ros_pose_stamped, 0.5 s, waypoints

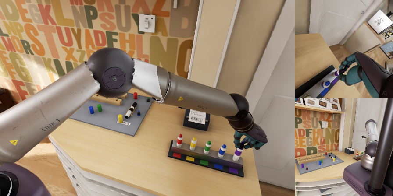R 518 -599 131, 2 1 -100, 45 -89 -1, 12, tips 14 31 124, 24 57 125, 6 58 125, -10 43 55, -22 42 50. Base. Camera 18 -400 643, 76 26 -59, 32 -95 0
pose: {position: {x: 0.5177, y: -0.5989, z: 0.1306}, orientation: {x: -0.972, y: -0.233, z: -0.010, w: 0.005}}
gripper: {position: 0.0120}
thumb: {thumb_x: 0.0144, thumb_y: 0.0308, thumb_z: 0.1241}
index: {index_x: 0.0243, index_y: 0.0572, index_z: 0.1252}
middle: {middle_x: 0.0057, middle_y: 0.0584, middle_z: 0.1247}
ring: {ring_x: -0.0099, ring_y: 0.0434, ring_z: 0.0554}
little: {little_x: -0.0219, little_y: 0.0421, little_z: 0.0504}
base: {forward: 0.0000, left: 0.0000, turn_left: 0.000}

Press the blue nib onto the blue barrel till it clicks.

pose: {position: {x: 0.5481, y: -0.5041, z: 0.1541}, orientation: {x: -0.960, y: -0.279, z: -0.011, w: 0.005}}
gripper: {position: 0.0346}
thumb: {thumb_x: 0.0144, thumb_y: 0.0214, thumb_z: 0.1241}
index: {index_x: 0.0242, index_y: 0.0713, index_z: 0.1252}
middle: {middle_x: 0.0057, middle_y: 0.0720, middle_z: 0.1247}
ring: {ring_x: -0.0097, ring_y: 0.0401, ring_z: 0.0647}
little: {little_x: -0.0208, little_y: 0.0389, little_z: 0.0581}
base: {forward: 0.0000, left: -0.0002, turn_left: 0.000}
